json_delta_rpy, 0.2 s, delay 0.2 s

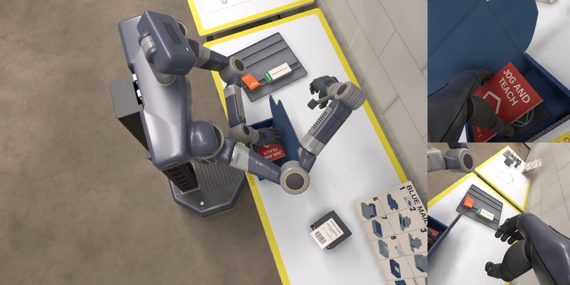R 525 -133 1215, 0 -2 -100, 0 100 -2, 49, tips 15 14 124, 21 77 125, 4 78 126, -12 79 122, -30 92 108. L 323 -157 919, -3 0 -100, -100 6 3, 96, tips 13 -5 127, 23 -126 114, 4 -121 122, -14 -125 114, -35 -118 91. Base. Camera 108 -586 2353, 0 34 -94, 95 -29 -10

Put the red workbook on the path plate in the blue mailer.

{"left": {"position": {"x": 0.4, "y": -0.3, "z": -31.0}, "grip": 0.93}}
